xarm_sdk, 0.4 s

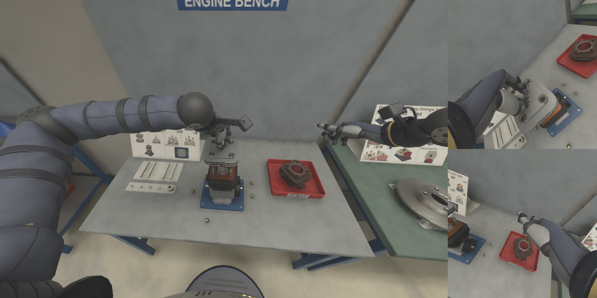R 479 -291 369, 0 39 -92, 100 0 0, 0, tips 64 96 80, 23 80 105, 5 84 111, -13 78 106, -31 68 91. L 496 41 346, 1 -3 -100, -97 23 -2, 12, tips 15 -34 124, 24 -59 125, 6 -62 125, -10 -43 56, -22 -42 51. Base. Head 5 46. Camera 132 6 703, 70 6 -72, 8 -100 0
right.set_servo_cartesian([479.4, -290.7, 368.6, -180.0, -22.8, 90.2])
right.set_gripper_position(0)
right.move_thumb(64.0, 95.5, 79.6)
right.move_index(22.9, 80.1, 105.0)
right.move_middle(4.5, 84.2, 110.8)
right.move_ring(-13.3, 77.9, 105.9)
right.move_little(-31.5, 68.3, 90.9)
left.set_servo_cartesian([495.6, 41.1, 346.0, -179.1, -1.3, -103.6])
left.set_gripper_position(106)
left.move_thumb(14.9, -33.6, 124.2)
left.move_index(24.4, -58.8, 124.8)
left.move_middle(5.8, -62.4, 125.1)
left.move_ring(-9.9, -42.9, 56.1)
left.move_little(-21.8, -41.8, 51.0)
base.move(0.0, 0.0, 0.0)
head.move(4.8, 45.7)

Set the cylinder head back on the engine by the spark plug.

right.set_servo_cartesian([478.6, -289.9, 369.6, -180.0, -22.7, 90.2])
right.move_thumb(63.3, 95.5, 80.3)
right.move_index(22.8, 79.5, 104.9)
right.move_middle(4.6, 84.4, 110.8)
right.move_ring(-13.3, 78.0, 105.9)
right.move_little(-31.4, 67.6, 90.7)
left.set_servo_cartesian([494.9, 39.1, 333.2, -179.1, -1.4, -103.9])
left.set_gripper_position(1)
left.move_thumb(16.6, -60.8, 113.0)
left.move_index(21.6, -47.0, 119.9)
left.move_middle(5.3, -46.8, 117.1)
left.move_ring(-10.1, -42.4, 55.8)
left.move_little(-21.4, -41.7, 51.2)
